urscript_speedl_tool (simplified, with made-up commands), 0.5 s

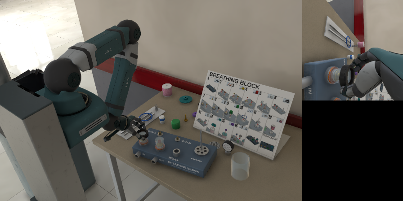R -145 883 1098, 57 82 5, -1 -6 100, 52, tips 14 12 124, 21 79 125, 4 78 125. Base. Camera 996, -6 54 84, 99 12 0

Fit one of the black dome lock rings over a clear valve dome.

speedl(in_tool([0.012, -0.001, 0.014, 0.00, 0.00, 0.00]), a=5)
rq_move(158)
set_thumb([0.000, 0.000, 0.000])
set_index([0.000, 0.000, 0.000])
set_middle([0.000, 0.000, 0.000])
set_base([0.000, 0.000, 0.000])
